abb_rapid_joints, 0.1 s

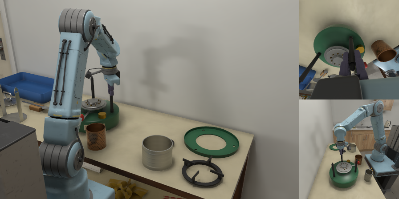R joints -14 22 3 102 -20 66 38, 520 130 169, 0 0 -100, -62 -78 0, 12. Torso joints 455. Camera -472 -569 668, 81 41 -41, 46 -89 1
MoveAbsJ [-13.7,21.9,3.0,101.8,-19.7,66.0,37.8], vmax, fine, tool0;
g_MoveTo 12.4;
Set_torso [455.0];

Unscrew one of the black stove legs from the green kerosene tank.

MoveAbsJ [-9.6,22.0,8.7,102.2,-22.0,65.9,13.8], vmax, fine, tool0;
g_MoveTo 0.0;
